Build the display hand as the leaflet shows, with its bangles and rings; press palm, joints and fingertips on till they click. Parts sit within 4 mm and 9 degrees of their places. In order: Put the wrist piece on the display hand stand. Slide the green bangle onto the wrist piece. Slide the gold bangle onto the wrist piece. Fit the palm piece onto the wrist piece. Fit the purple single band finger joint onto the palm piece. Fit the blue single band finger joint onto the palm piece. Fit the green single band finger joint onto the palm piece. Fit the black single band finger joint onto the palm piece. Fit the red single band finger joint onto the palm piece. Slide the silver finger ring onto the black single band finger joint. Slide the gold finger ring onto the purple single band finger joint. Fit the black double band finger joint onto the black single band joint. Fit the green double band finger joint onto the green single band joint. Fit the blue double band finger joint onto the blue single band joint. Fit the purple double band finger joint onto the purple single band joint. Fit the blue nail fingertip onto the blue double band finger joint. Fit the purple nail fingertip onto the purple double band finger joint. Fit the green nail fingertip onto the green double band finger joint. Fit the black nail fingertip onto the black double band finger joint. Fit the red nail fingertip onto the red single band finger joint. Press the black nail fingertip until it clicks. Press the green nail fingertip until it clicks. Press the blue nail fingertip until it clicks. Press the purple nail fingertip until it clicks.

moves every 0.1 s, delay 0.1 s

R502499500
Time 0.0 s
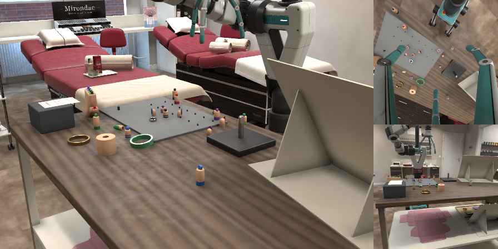C518 R517533565500600500564500423175t500404700i583548700m417548700e473495634

R501500499500499500500t500504501i495497502m505497502
R499501497500497500500t500508503i489494504m511494504e499499503
R495503494500493500500t500501500i499500500m501500500e500494505
R491504492500490500500t500508502i490494503m510494503e500492507
R487507488500486500500t500497498i504502497m496502497e501491506
R483510485500482500500t500501499i501500498m499500498e501493504
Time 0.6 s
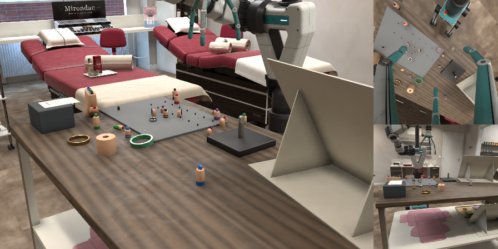C518 R515535563500600500571500429160t500412702i574543703m426543703e474492636

R481511483500479500500t500504498i499500497m501500497e501494503
R480511482499478501500t500504501i496498501m504498501e502495501
R481512482499478501500t500512502i483491503m517491503
R480512481499478501500t500502499i499499499m501499499
R480512481500477500500t500506498i497498498m503498498
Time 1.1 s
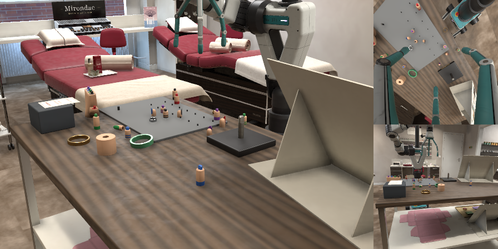C518 R506540555500600500590500456143t500419702i566538702m434538702e474491635

R480512482500477500500t500506498e500509492
R480513483500478501500t500511500i494497499m506497499
R480512483499478501500t500503500i496498500m504498500
R481513483499478501500t500511501i485491501m515491501
R481513482500477500500t500503500i498499500m502499500
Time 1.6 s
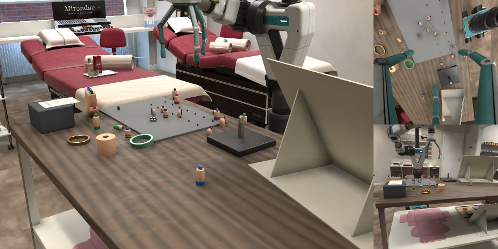C518 R496546547500600500599500489133t500428700i563537700m437537700e475495630

R480512482500477501500t500507500i497498500m503498500
R480512482500478501500t500504499i497498499m503498499
R480512482499478501500t500510500i491495500m509495500
R479513483499478500500t500505500i490494500m510494500
R480512482499478500500t500508500i490494500m510494500
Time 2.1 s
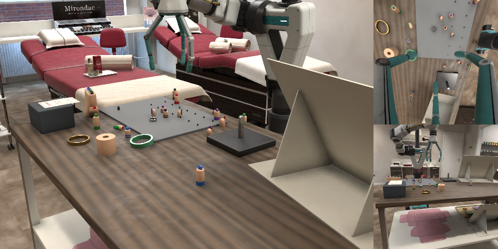C518 R487552539500600500597500524107t500441700i552530700m448530700e477499625

R480512483500478501500i496498500m504498500
R482510484500480501500t500510500i496498500m504498500
R485508486500482501500t500505500i496498500m504498500
R488506489499486501500t500505500
R492505492499490501500t500504500i496498500m504498500
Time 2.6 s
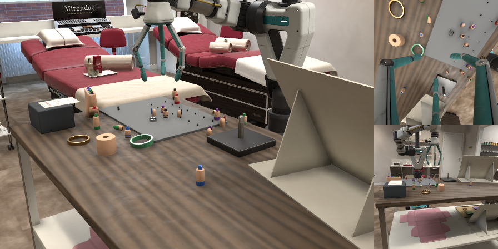C518 R478557532501600500585499553086t500451700i543525700m457525700e480503619

R495503496t500511499i488493499m512493499
R499501498500497500500t500501500i499499500m501499500
R501499500500499500500
hold
hold
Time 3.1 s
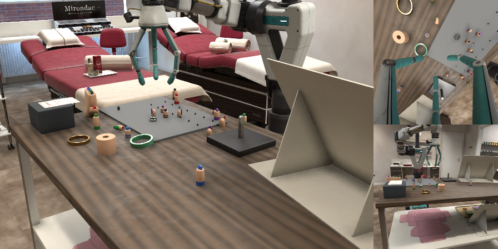C518 R476559530501600500581500559078t500455699i539523700m461523700e480503618

hold
hold
hold
R503498500
hold
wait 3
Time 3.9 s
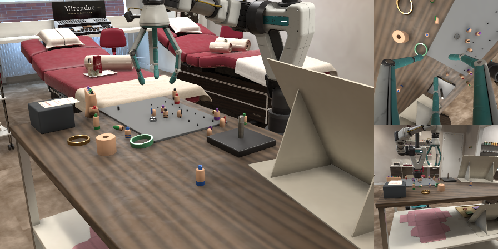C518 R476558530500600500581500559079t500454700i540523700m460523700e480503618

hold
R501498501 B500501500
R501498502 B501502500
R501499504 B502503500
R501499505 B502504500
R500499506 B502506500
R500499508 B503507500
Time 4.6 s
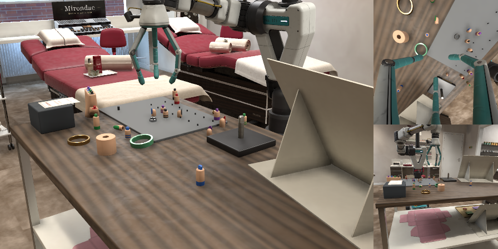C518 R476558530500600500581500559079t500454700i540523700m460523700e480503618

R499499508 B503507500
R499500510 B503508500
R498499512 B504509500
R498498513 B505510500
R498499513 B505510500
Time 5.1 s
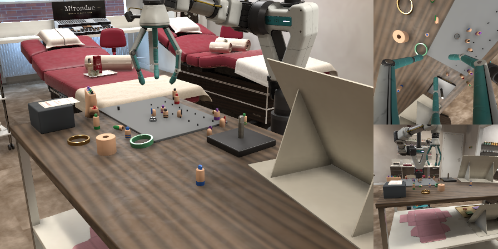C518 R477558530500600499581500559079t500454700i540523700m460523700e478503617

R497499515 B505511500
R498499516 B505512500
R497499516 B505513500
R497499516 B506513500
R497499518 B506514499
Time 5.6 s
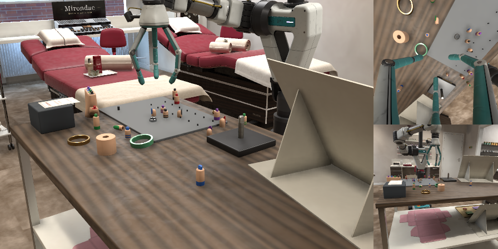C518 R476558530500600499581500559079t500454700i540523700m460523700e476503617

R497499519 B506514499
R496499520 B506515500
R496498519 B507515500
R496499519 B507515500
R496499520 B507515500
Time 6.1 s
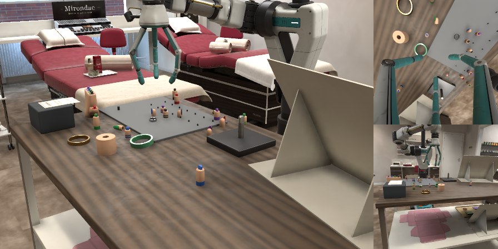C518 R476558530500600499581500558079t500454700i540523700m460523700e474504618

R496499521 B507516500
R496499521 B507516500
R496499520 B507516500
R496499520 B507516500
R496498520 B507516500
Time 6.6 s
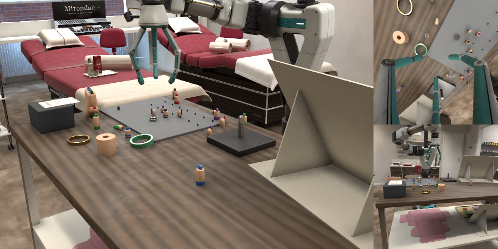C518 R476558530500600499581500559079t500454700i540523700m460523700e473505618

R496498520 B506515500
R496498520 B506515500
R496499520 B507515500
R496499519 B507515499
R497500518 B506514499
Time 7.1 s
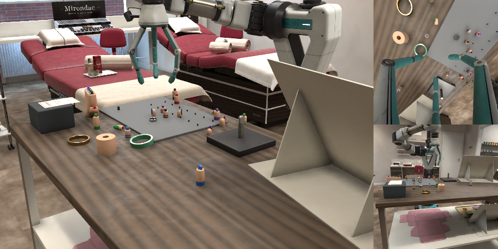C518 R476558531500600499581500558079t500454700i540523700m460523700e474505618

R497499518 B506513500
R498498517 B506513500
R496499516 B505512500
R497499515 B505512500
R498498515 B505511500
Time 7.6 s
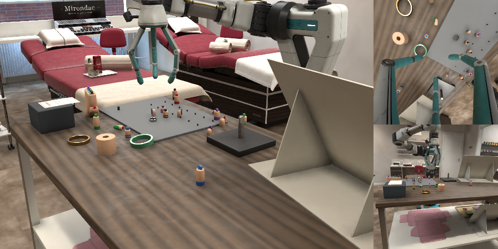C518 R476558531500600500581500558079t500454700i540523700m460523700e475506618

R498499513 B504510500
R499499512 B504509500
R498499512 B504508500
R498499510 B503508500
R499499508 B503507500
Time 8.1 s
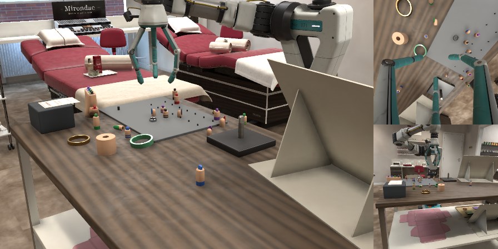C518 R475558532500600500581500558079t500454700i540523700m460523700e475507618

R500498507 B503506500
R500499505 B502504500
R500499505 B501503500
R501499504 B501502500
R501499503
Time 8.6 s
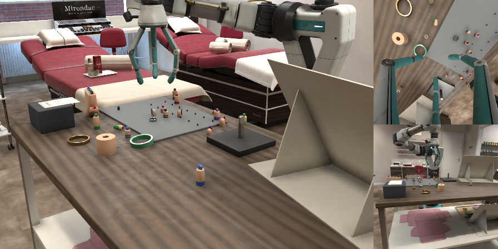C518 R475558532500600500581500558079t500454700i540523700m460523700e476507618

R501499501
hold
hold
hold
R499500498
R496502495
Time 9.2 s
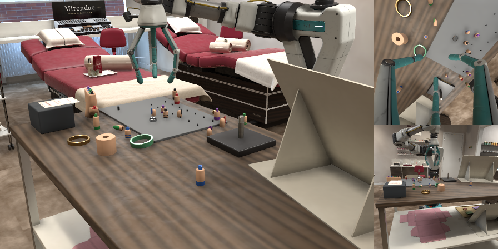C518 R475558532500600500581500558079t500454700i540523700m460523700e476507618

R491505490
R486508485
R480511479
R475513474
R469516468
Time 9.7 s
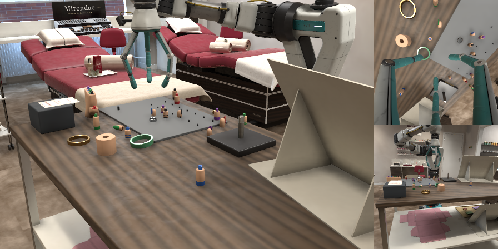C518 R469562526501600500581499558079t500454700i540523700m460523700e476509611

R466518465
R464519464
R464519466
R466521470
R469524473
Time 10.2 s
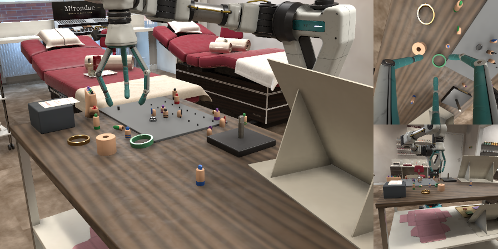C518 R453571511502600500581499558079t500454700i540523700m460523700e479512593

R475528478
R481530483
R488530489
R493529494
R498526496
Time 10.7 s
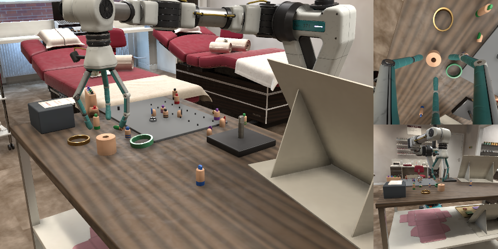C518 R443584502501600500581499558079t500454700i540523700m460523700e482519582

R500523498t500501500i498499500m502499500
R501518499i499500500m501500500
R502514501
R502509501
R502505500
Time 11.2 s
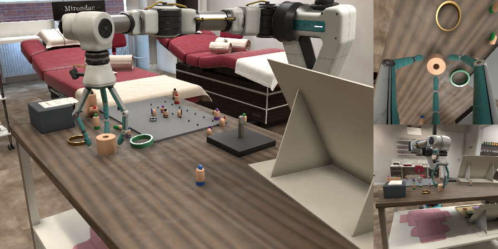C518 R442593501501600500581500558078t500455700i539523700m461523700e482523583

R502502500
hold
hold
hold
Rt500505500i496497500m504497500
hold
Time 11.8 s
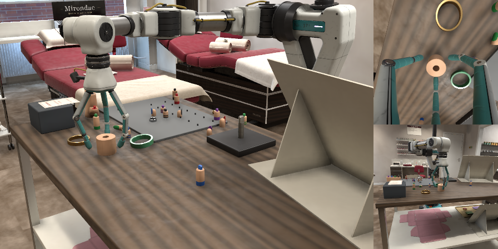C518 R442595501500600500581500558077t500455700i539523700m461523700e482523583

Rt500505500i496497500m504497500
Rt500505500i495497500m505497500
Rt500505500i495498500m505497500
Rt500505500i495498500m505497500
Rt500505500i495497500m505497500
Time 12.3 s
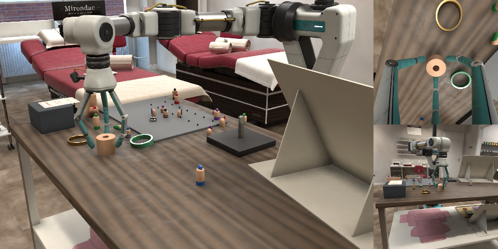C518 R442595501500600500581500558059t500464700i531518700m469518700e482523583

Rt500505500i495497500m505497500
Rt500505500i495497500m505497500
R501499500t500505500i495497500m505497500
Rt500501500i499499500m502499500
Rt500508498i489493497m511494497
Rt500516495i479488493m521488493
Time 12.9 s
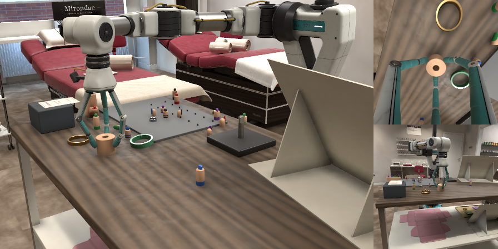C518 R442595501500600500581500558047t500471700i526515700m474515700e482523582

Rt500522493i472484489m528484489
Rm527485490
Rt500519494i473483490
Rt500519495
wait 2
R502495500
R502490501
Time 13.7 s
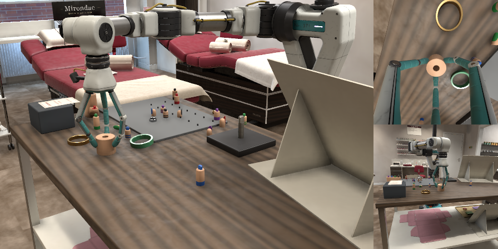C518 R442595501500600500581500558044t500472698i525515699m475514699e482523583

R502482500
R501474500
R502464499
R505457499
R514452500
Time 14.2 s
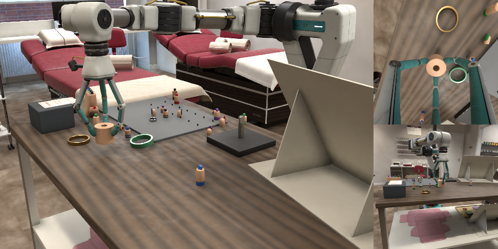C518 R442583501500600500581500558044t500472698i525515699m475514699e482518582

R524451502
R538459503
R549470505
R558482505
R561489505
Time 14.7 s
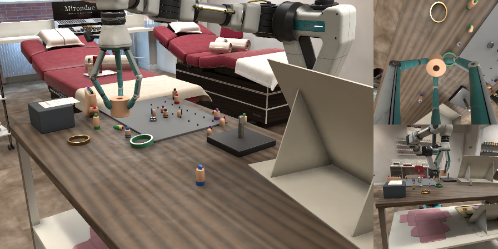C518 R459567503500600499581501558044t500472698i525515699m475514699e481510589

R561494505e496498514
R560496506i474482490m527486490
R560497507
R562497507
R563496506
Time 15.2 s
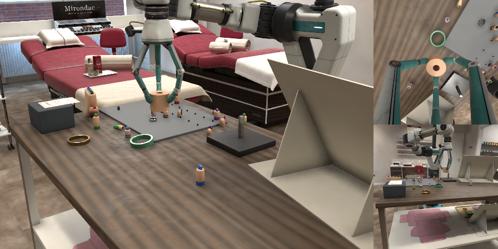C518 R485566506499600499581501558044t500472699i526515699m476515699e479509594

R562495506
R561494506
R561494507
R558495506
R554497505
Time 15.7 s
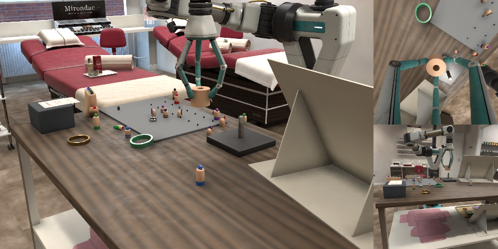C518 R512564509500600499581501558044t500472699i526515699m476515699e480507591

R549499505
R545500505
R539502504e504497491
R534505504
R526510503i473484490m525485491
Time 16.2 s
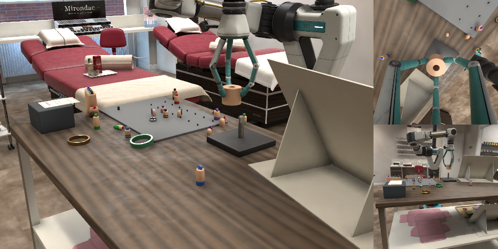C518 R531564512500600499581500558044t500472699i526515699m476515699e483505585

R519515502
R511516501
R507514502
R504510501
R502507500
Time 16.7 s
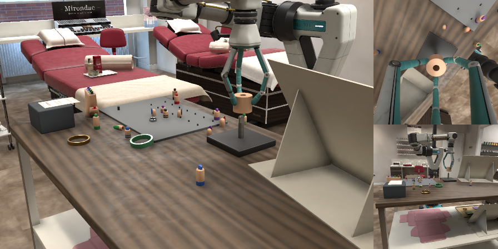C518 R536571513500600500581500558044t500472699i525515699m476514699e483508583

hold
hold
hold
R501499501
R501500501
R500502501
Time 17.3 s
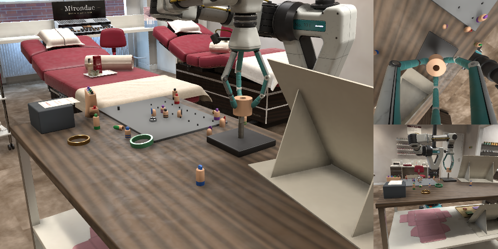C518 R536572513500600500581500558044t500472699i525515699m476514699e483509583

R500503501
R500502501
R500501501
hold
hold
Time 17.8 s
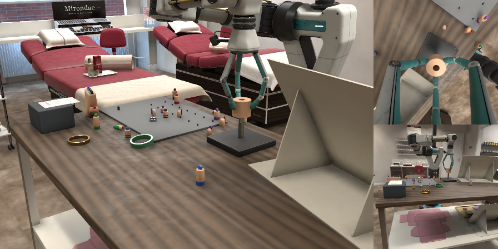C518 R535574513500600500581500558044t500472699i525515699m476514699e483510584

hold
R502501500
R502502500
R502503500
R502503500
R502504500
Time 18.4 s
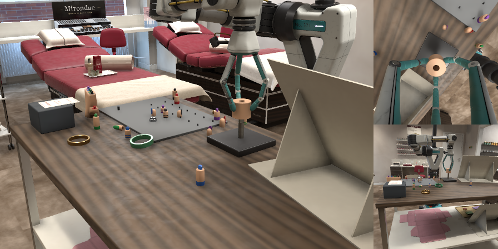C518 R535575513500600500581500558044t500472699i525515699m476514699e482510584

R501504500
R501504500i472482489
R501504500
R502505500i473483489
R502507500
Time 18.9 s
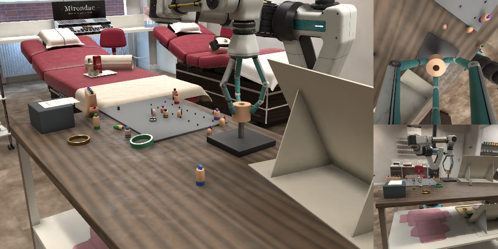C518 R535577513500600500581500558044t500472699i525515699m476514699e482512584

R502511499
R502514499
R502517499
R502522499i473485492
R501525499
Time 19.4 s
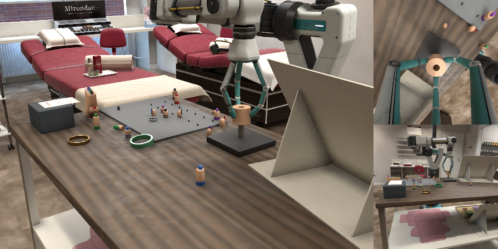C518 R536583513500600500581500558044t500472699i526515698m476513698e482515584

R501515500
R502509501i473483491m525485492
R501508501
R501507501m526486491
R501506501
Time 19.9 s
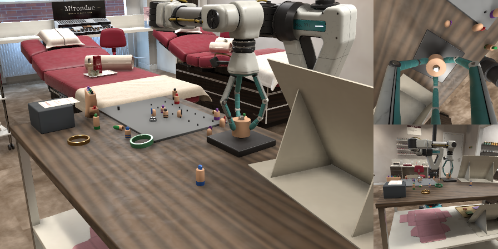C518 R536589513500600500581500558044t500472699i525515699m476513699e482518584

R501504501
R501503500
Ri475483491m527487490
hold
hold
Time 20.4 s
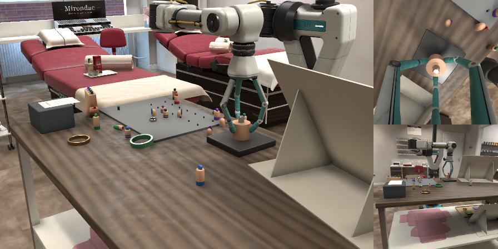C518 R536590513500600500581500558044t500472699i526515699m476513699e482519584

Rt500510498i487491497m514493497
Rt500499500i499500500m500500501
Ri501501500m499500500
Rt500499500i501501500m499501500
Rt500499500i502501500m499501499
Rt500498500i502501500m499501500
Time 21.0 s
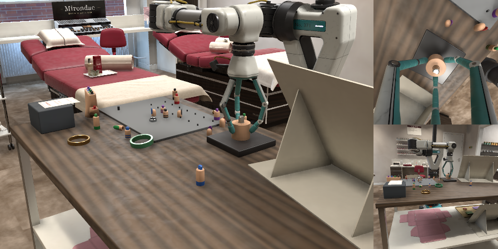C518 R535590513500600500581500558049t500469699i527517699m474514699e481519584

Rt500491500i507504500m492505500
Rt500486500i511506500m488508500
R501499500i510505500m489507500
Rt500494500
hold
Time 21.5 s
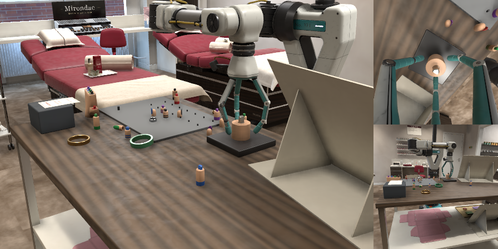C518 R535590513500600500581500558077t500455699i539523699m462522699e481519584

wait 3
R502496500
R502491500
R502483500
R502475500
R502466499
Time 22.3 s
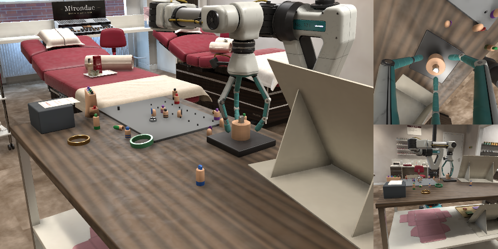C518 R535587513500600500581500558078t500454699i539523699m461523699e482516584

R500459499t500499500i501501500m499501500
R489458499
R476462500501500499500
R459477502
R448491503502500498500t500499500i501500500m499500500
